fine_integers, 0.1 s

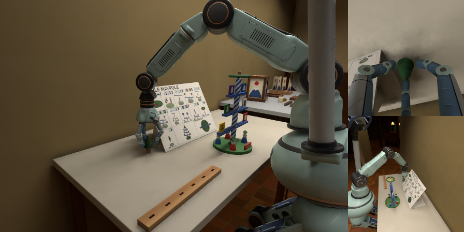R 473 286 54, 0 0 -100, 77 64 0, 49, tips 0 -33 146, 28 16 146, -28 16 146. Base. Camera -170 825 393, 65 -71 -26, -73 -68 2
47255,28623,5432,-13249,-28459,2,4947,0,-3269,14612,2849,1631,14637,-2847,1606,14624,0,0,0

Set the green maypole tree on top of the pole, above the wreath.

47271,28588,4026,-13271,-28480,-66,4955,0,-3277,14610,2856,1644,14632,-2862,1605,14618,-2,0,0
